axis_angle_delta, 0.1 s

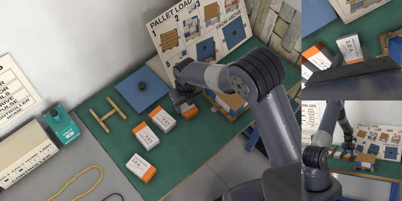R 491 231 20, 0 0 -100, 39 -92 0, 53. Camera -82 361 1108, 49 -1 -87, -14 -99 -7

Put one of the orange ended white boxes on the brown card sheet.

position: 0.0 0.0 0.7; gripper: 4.7
